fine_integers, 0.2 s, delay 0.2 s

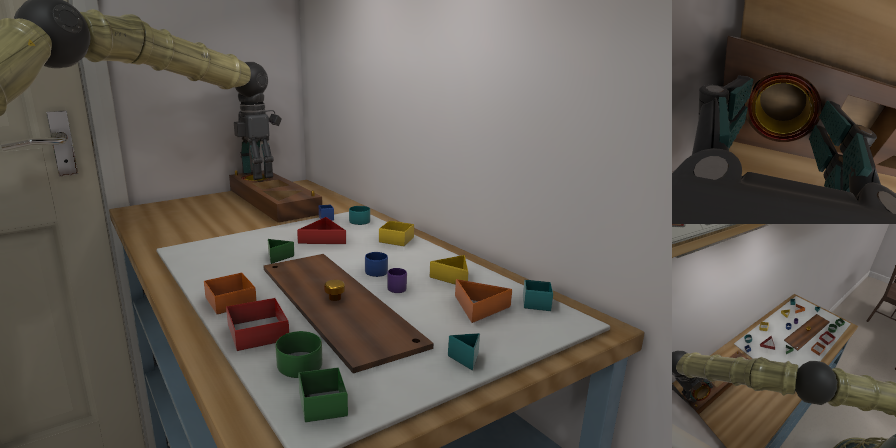R 995 -170 62, 0 0 -100, -53 -85 0, 74. Base. Camera -43 -1012 358, 82 48 -32, 50 -87 -2
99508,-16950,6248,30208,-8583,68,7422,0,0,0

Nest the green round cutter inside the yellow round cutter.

99151,-17164,7506,30205,-8582,83,6729,-6,1,-2
